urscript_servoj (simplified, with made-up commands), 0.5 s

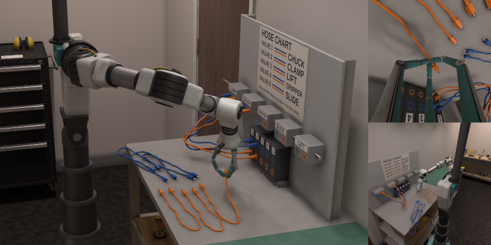R joints 98 63 -122 114 88 -50 -50, 525 -271 64, 9 26 -96, -18 96 24, 2, tips 0 -5 199, 10 5 197, -6 3 198. Torso joints 457. Base. Camera -233 -2191 1025, 28 90 -34, 96 -29 1
servoj([1.7066, 1.0926, -2.1360, 1.9923, 1.5367, -0.8799, -0.8799])
rq_move(252)
set_thumb([0.000, -0.005, 0.199])
set_index([0.010, 0.005, 0.197])
set_middle([-0.006, 0.003, 0.198])
set_torso([0.457])
set_base([0.000, 0.000, 0.0000])

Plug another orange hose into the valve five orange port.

servoj([1.6819, 1.0039, -2.1233, 1.9164, 1.3513, -0.8559, -0.1707])
rq_move(255)
set_thumb([0.000, -0.002, 0.197])
set_index([-0.004, -0.002, 0.191])
set_middle([0.000, 0.000, 0.196])
set_base([0.000, 0.000, -0.0001])
